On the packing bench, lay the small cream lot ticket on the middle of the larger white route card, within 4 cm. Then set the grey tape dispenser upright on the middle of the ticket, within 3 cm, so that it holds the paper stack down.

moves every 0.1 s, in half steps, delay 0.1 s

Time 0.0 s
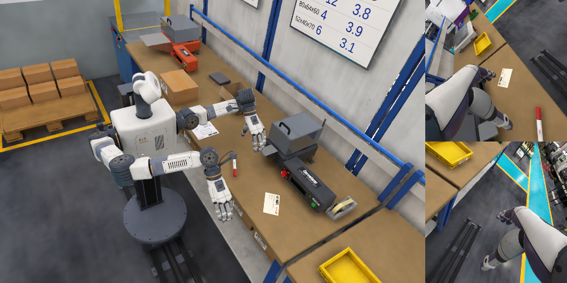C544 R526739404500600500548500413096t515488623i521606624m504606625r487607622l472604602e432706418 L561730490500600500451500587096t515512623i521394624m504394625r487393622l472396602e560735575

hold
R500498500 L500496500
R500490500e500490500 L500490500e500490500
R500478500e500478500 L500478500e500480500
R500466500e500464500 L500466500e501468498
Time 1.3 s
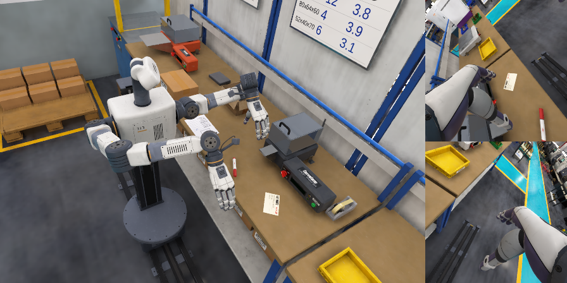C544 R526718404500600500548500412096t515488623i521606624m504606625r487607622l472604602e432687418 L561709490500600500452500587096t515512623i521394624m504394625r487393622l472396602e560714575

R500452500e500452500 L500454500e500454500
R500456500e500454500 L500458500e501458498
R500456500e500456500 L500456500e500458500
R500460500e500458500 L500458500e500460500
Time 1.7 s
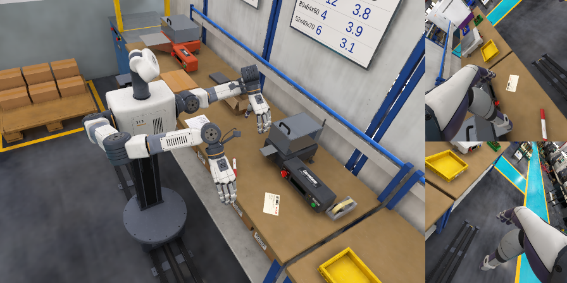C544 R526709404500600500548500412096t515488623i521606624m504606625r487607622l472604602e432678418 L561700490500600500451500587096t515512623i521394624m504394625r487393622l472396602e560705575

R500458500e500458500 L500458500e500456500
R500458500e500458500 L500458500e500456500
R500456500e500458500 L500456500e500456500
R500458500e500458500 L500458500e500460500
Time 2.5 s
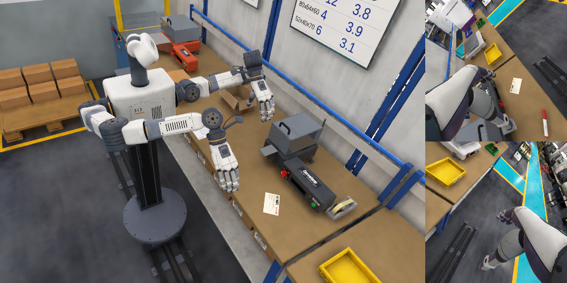C544 R526692404500600500548500413096t515488623i521606624m504606625r487607622l472604602e432661418 L561683490500600500452500587096t515512623i521394624m504394625r487393622l472396602e560688575

R500466500e499462498 L500464500e501466498
R500474500e499466496 L500474500e503478497
R500486500 L500486500
hold
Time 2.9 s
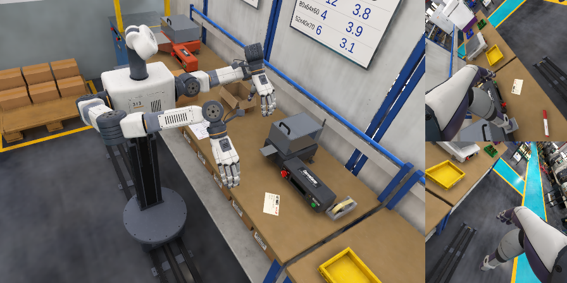C544 R526685404500600500548500413096t515488623i521606624m504606625r487607622l472604602e432653418 L561677490500600500451500587096t515512623i521394624m504394625r487393622l472396602e560681575

hold
hold
hold
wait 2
R501504502504500499500
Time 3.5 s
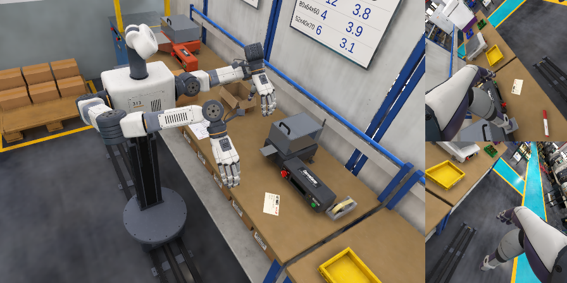C544 R526685404500600500548500412096t515488623i521606624m504606625r487607622l472604602e432653418 L561677490500600500451500587096t515512623i521394624m504394625r487393622l472396602e560681575

R504512507512500495500
R509520515521500491500
R510526523530500487500e490522483
R512532532540500484500
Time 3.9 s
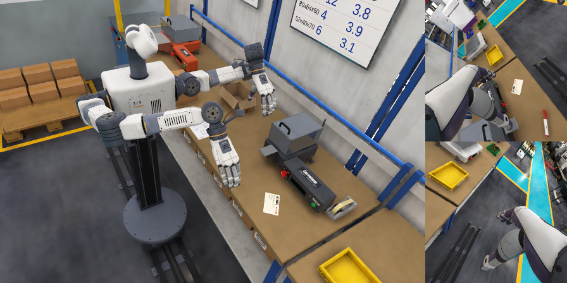C544 R527687406503600507548505413096t515488623i521606624m504606625r487607622l472604602e432655416 L561677490500600500451500587096t515512623i521394624m504394625r487393622l472396602e560681575

R512534540549500480500e482538473
R513532545556502478500
R514524549564506476500e477554469
R511514551575510474500
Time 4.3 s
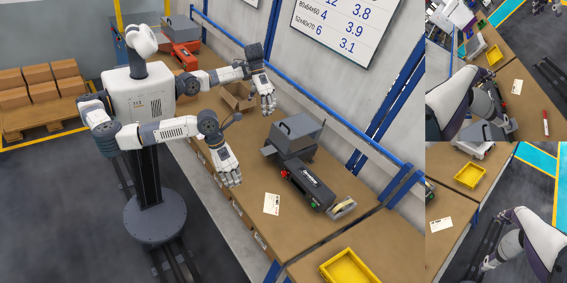C544 R530693415516591538550525417096t515488623i521606624m504606625r487607622l472604602e428662411 L561677490500600500451500587096t515512623i521394624m504394625r487393622l472396602e560681575

R508500548584514473500e465570468
R504488538593518471500e456578470
R498470524601524471500
R491456502608528475500e448592476
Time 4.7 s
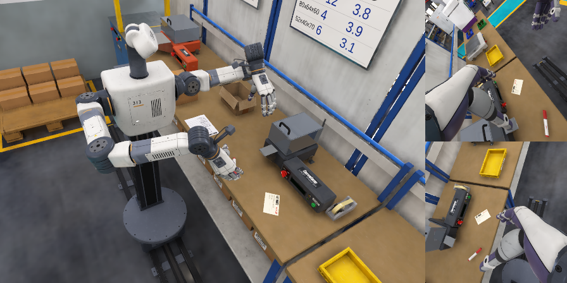C544 R533693426536552577552558437096t515488623i521606624m504606625r487607622l472604602e422676405 L561677490500600500451500587096t515512623i521394624m504394625r487393622l472396602e560681575

R482444475614530476500
R471444445620532478500e435600487
R457450412625536480500e427602493
R442456377633538484500
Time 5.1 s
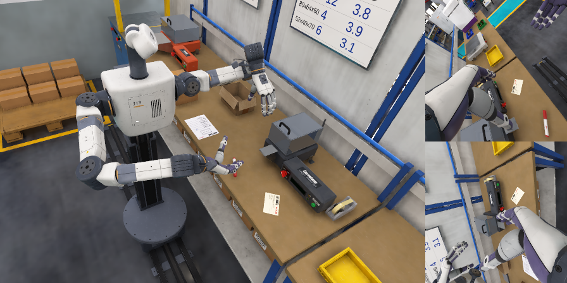C544 R531680423556480580555581482096t515488623i521606624m504606625r487607622l472604602e411695401 L561677490500600500452500587096t515512623i521394624m504394625r487393622l472396602e560681575

R425476348637538485500e414602512
R407504326638536485500
R390536314638534487500e405592529
R375572309640534488500
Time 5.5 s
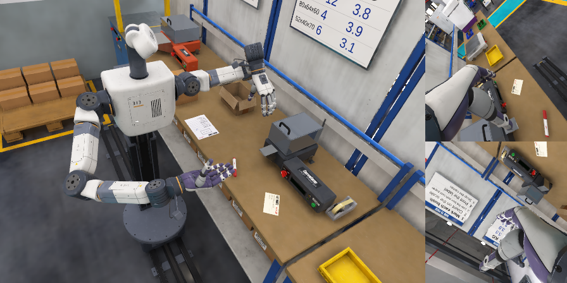C544 R517672392564425514567564538096t515488623i521606624m504606625r487607622l472604602e394715403 L561677490500600500451500587096t515512623i521394624m504394625r487393622l472396602e560681574

R360602320640532488500e396574543
R347630337638532487500
R338648364634530486500
R336662394630530485500
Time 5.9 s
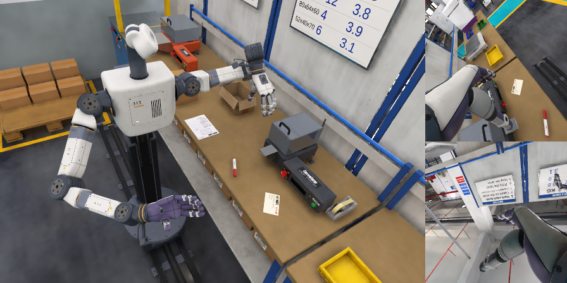C544 R489692353552448432582507557096t515488623i521606624m504606625r487607622l472604602e373730411 L561677490500600499452500587096t515512623i521394624m504394625r487393622l472396602e560681575

R334670425626530484500
R334672454623532483500e400520564
R333662481618534484500e406510566
R337644504611534486500e411500561
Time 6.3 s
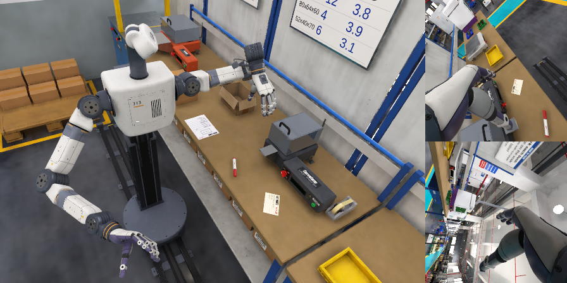C544 R455728335532519407588458522096t515488623i521606624m504606625r487607622l472604602e352735423 L561677490500600499451500587096t515512623i521394624m504394625r487393622l472396602e560681575

R340620519600534491500e417488556
R340596526590536495500e424482552
R343568529579536500500e434476547
R358542528565532503500e445474537
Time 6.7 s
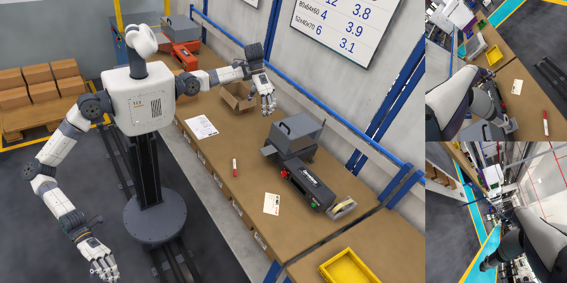C544 R422755339517575436583454468096t515488623i521606624m504606625r487607622l472604602e335733435 L561677490500600499451500587096t515512623i521394624m504394625r487393622l472396602e560681575

R371522528554528506500e454472531
R385508527545524508500e462474525
R397498529539522508500e467474522
R412492528533518507500e471474517
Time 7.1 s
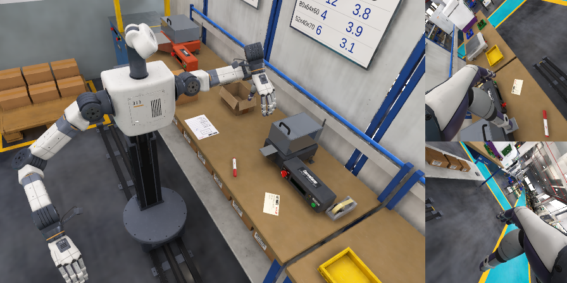C544 R395762347506595468574475438096t515488623i521606624m504606625r487607622l472604602e325728442 L561677490500600499451500587096t515512623i521394624m504394625r487393622l472396602e560681574

R424486527530516506500e476476514
R435484526526512505500
R448482525524510504500e483480508
R457482522520508503500
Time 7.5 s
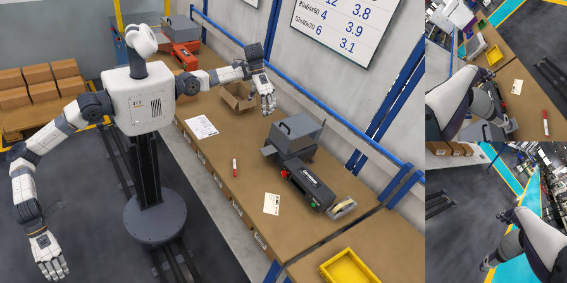C544 R379760353500599489567492426096t515488623i521606624m504606625r487607622l472604602e320723445 L561677490500600500451500587096t515512623i521394624m504394625r487393622l472396602e560681575

R466486520516506502500
R475490516512504503500
R485492510508502502500
R492494506504502501500
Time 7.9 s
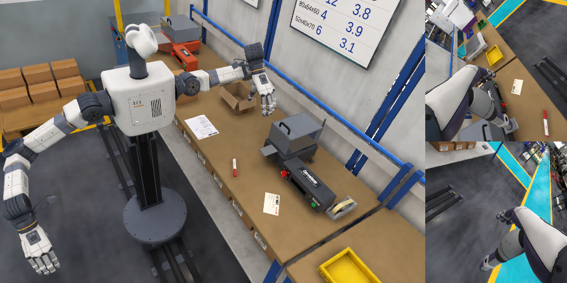C544 R371757358498600500564501423096t515488623i521606624m504606625r487607622l472604602e317720447 L561677490500600500451500587096t515512623i521394624m504394625r487393622l472396602e560681575

hold
hold
hold
B500500502
B500500507
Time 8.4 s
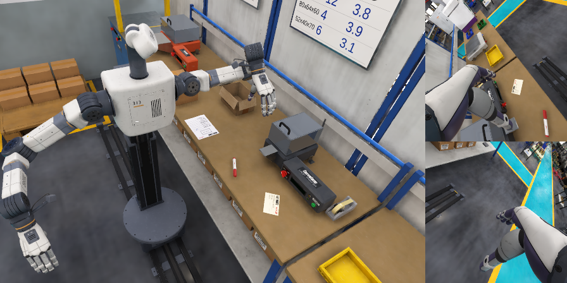C544 R370757359498600502563503423096t515488623i521606624m504606625r487607622l472604602e317719447 L561677490500600500451500587096t515512623i521394624m504394625r487393622l472396602e560681575

B500500514
R500498500 B500500522
R500498500 B500500530
B500500538
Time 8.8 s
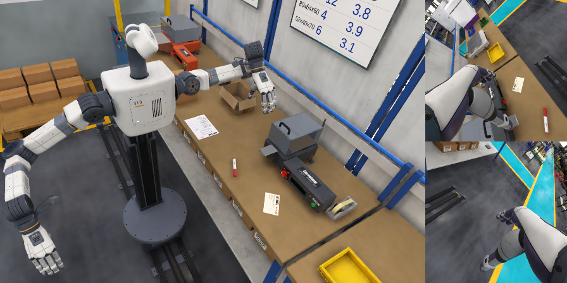C544 R376757357498600502566503425096t515488623i521606624m504606625r487607622l472604602e320719443 L562677495500600500448500586096t515512623i521394624m504394625r487393622l472396602e558681580

B500500545
B500500551
B500500557
B500500564
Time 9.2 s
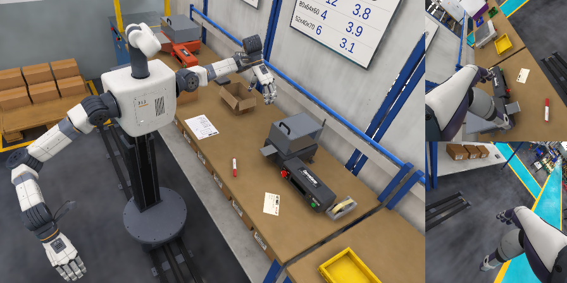C544 R398756352497600502575503434096t515488623i521606624m504606625r487607622l472604602e331719430 L565677513500600500438500578096t515512623i521394624m504394625r487393622l472396602e550681596

B500500569
B500500573
B500500575
B500500580
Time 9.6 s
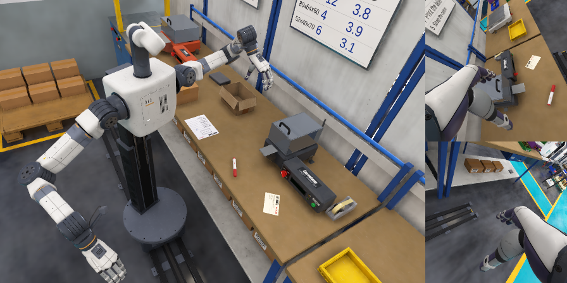C544 R433756350497600501587503450096t515488623i521606624m504606625r487607622l472604602e352719413 L564677540500600499424500565096t515512623i521394624m504394625r487393622l472396602e534681619

B500500582
R500500500500500500500 B500500584
B500500584
B500500586
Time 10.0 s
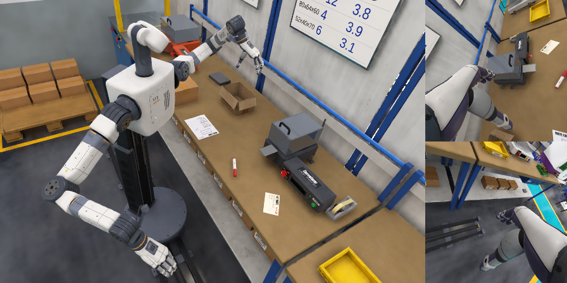C544 R474756356496600501596504472096t515488623i521606624m504606625r487607622l472604602e381719398 L557677573500600499410500544096t515512623i521394624m504394625r487393622l472396602e508681642

B500500586
B500500586
B500500584
B500500579
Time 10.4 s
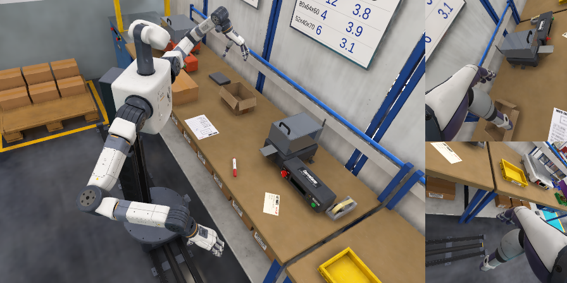C544 R515757374496600500600504498096t515488623i521606624m504606625r487607622l472604602e414719390 L540677604500600499402500520096t515512623i521394624m504394625r487393622l472396602e476681658

B500500577
B500500573
B500500569
B500500564
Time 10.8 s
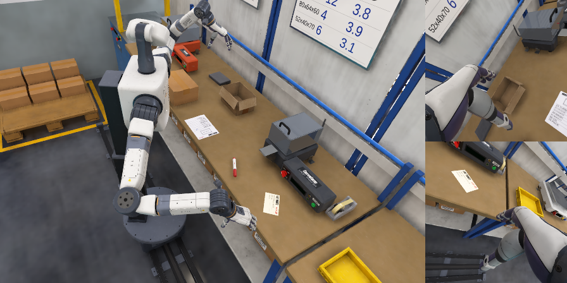C544 R547756398496600499598504520096t515488623i521606624m504606625r487607622l472604602e445719391 L519677628501600500400501497096t515512623i521394624m504394625r487393622l472396602e444681666

B500500558
B500500552
B500500545
B500500538
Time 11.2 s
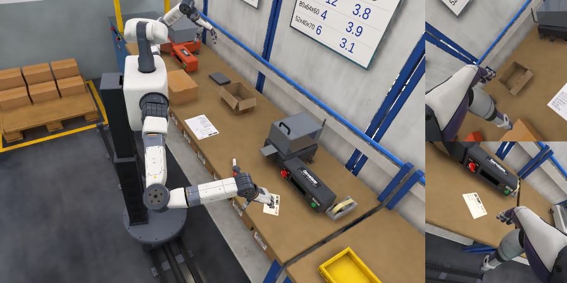C544 R567756421497600498593504537096t515488623i521606624m504606625r487607622l472604602e468719396 L499677643501600500402501480096t515512623i521394624m504394625r487393622l472396602e419681667

B500500532
B500500524
B500500516
B500500508
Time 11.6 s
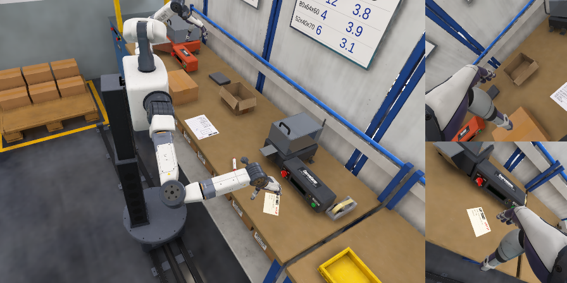C544 R577756435497600498589504546096t515488623i521606624m504606625r487607622l472604602e480719401 L488677649501600500404500471096t515512623i521394624m504394625r487393622l472396602e405681666

hold
hold
hold
hold
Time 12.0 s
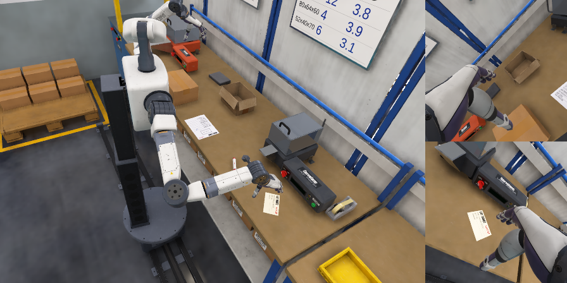C544 R578756437497600498588503547096t515488623i521606624m504606625r487607622l472604602e482719402 L486677650500600500405500469096t515512623i521394624m504394625r487393622l472396602e403681665

hold
E493500
E473501
E444502
E412503
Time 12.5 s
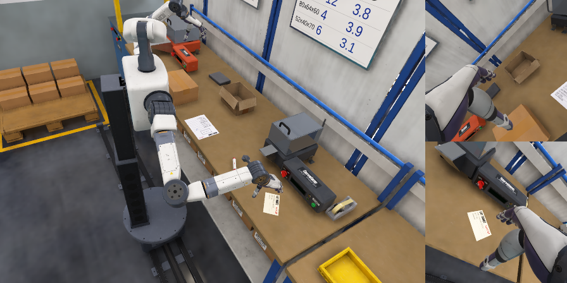C544 R578756437497600498588503547096t515488623i521606624m504606625r487607622l472604602e482719402 L486677650500600500405500469096t515512623i521394624m504394625r487393622l472396602e403681665

E383504
E360504
E345505
E337505
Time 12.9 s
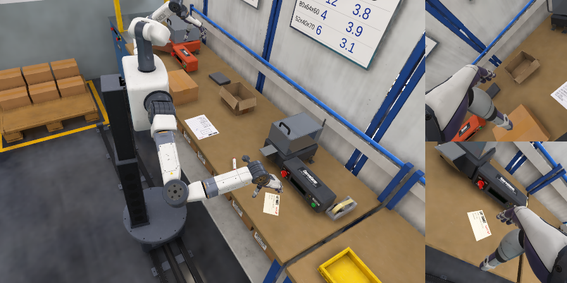C544 R578756437497600498588503547096t515488623i521606624m504606625r487607622l472604602e482719402 L486677650500600500405500469096t515512623i521394624m504394625r487393622l472396602e403681665

E340505
E351505
E371504
E397504
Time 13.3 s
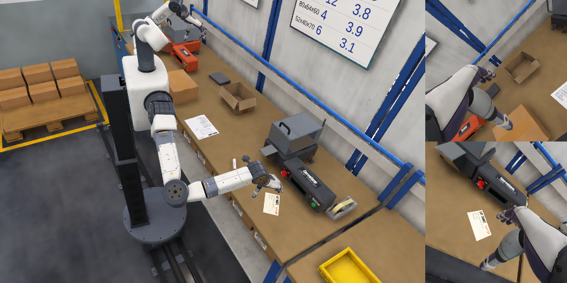C544 R578756437497600498588503547096t515488623i521606624m504606625r487607622l472604602e482719402 L486677650500600500405500469096t515512623i521394624m504394625r487393622l472396602e403681665

E430503
hold
hold
hold
